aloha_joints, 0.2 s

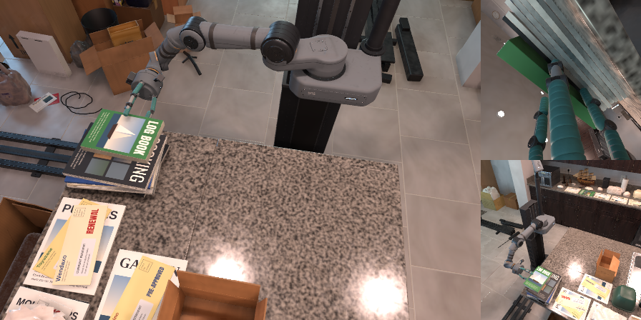R joints 73 25 90 53 47 115 -91, 341 -611 994, 100 -3 0, 0 1 -100, 72. Torso joints 817. Base. Camera 1024 -113 1933, -53 -9 -84, -18 98 0
[1.270, 0.435, 1.571, 0.920, 0.822, 2.000, -1.580, 0.56, 0.817, 0.000, 0.000, 0.000]

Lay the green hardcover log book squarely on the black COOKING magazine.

[1.287, 0.435, 1.576, 0.914, 0.802, 2.015, -1.586, 0.56, 0.817, 0.000, 0.000, -0.001]
